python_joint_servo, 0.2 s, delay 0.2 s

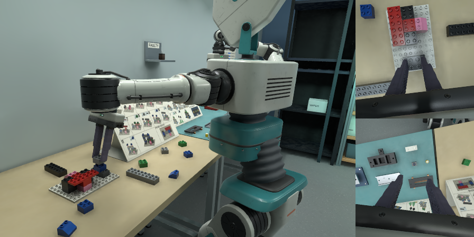R joints 124 50 -98 98 -66 105 -131, 430 -260 293, 0 0 -100, 0 100 0, 57. L joints 102 87 -106 121 78 -96 -36, 332 463 77, -5 24 -97, 94 34 4, 30. Torso joints 303. Base. Camera -449 770 438, 73 -63 -25, -64 -76 4
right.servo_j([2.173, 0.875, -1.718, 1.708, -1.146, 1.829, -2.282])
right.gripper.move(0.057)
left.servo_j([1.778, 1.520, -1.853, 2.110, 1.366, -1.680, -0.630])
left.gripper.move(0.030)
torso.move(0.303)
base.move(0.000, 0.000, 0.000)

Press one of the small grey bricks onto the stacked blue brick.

left.servo_j([1.766, 1.522, -1.859, 2.117, 1.357, -1.666, -0.621])
left.gripper.move(0.000)
